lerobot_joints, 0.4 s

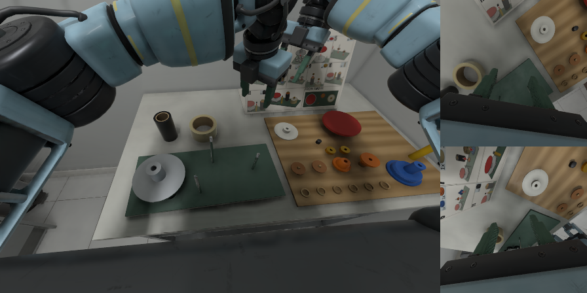R joints 130 23 -83 40 -76 109 -110, 641 -246 199, -20 22 -96, -75 -67 0, 61. L joints 131 -7 -81 66 -89 90 -155, 534 -128 200, 14 -15 -98, -75 -66 0, 60. Torso joints 350. Base. Head -5 54. Camera 205 -5 441, 58 -5 -81, -8 -100 0
{"right_j1.pos": 129.6, "right_j2.pos": 23.1, "right_j3.pos": -83.4, "right_j4.pos": 40.5, "right_j5.pos": -75.9, "right_j6.pos": 109.0, "right_j7.pos": -109.7, "right_grip.pos": 55, "left_j1.pos": 131.0, "left_j2.pos": -6.7, "left_j3.pos": -81.4, "left_j4.pos": 66.3, "left_j5.pos": -89.0, "left_j6.pos": 90.4, "left_j7.pos": -154.6, "left_grip.pos": 55, "t1.pos": 350.4, "forward.pos": 0.0, "left.pos": 0.0, "turn_left.pos": 0.0, "pan.pos": -4.6, "tilt.pos": 54.4}

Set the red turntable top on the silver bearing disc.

{"right_j1.pos": 129.6, "right_j2.pos": 23.2, "right_j3.pos": -83.3, "right_j4.pos": 40.6, "right_j5.pos": -75.9, "right_j6.pos": 109.0, "right_j7.pos": -109.6, "right_grip.pos": 55, "left_j1.pos": 131.1, "left_j2.pos": -6.6, "left_j3.pos": -81.4, "left_j4.pos": 66.4, "left_j5.pos": -89.0, "left_j6.pos": 90.5, "left_j7.pos": -154.5, "left_grip.pos": 55, "t1.pos": 350.4, "forward.pos": 3.1, "left.pos": -14.7, "turn_left.pos": -0.8, "pan.pos": -4.6, "tilt.pos": 54.4}
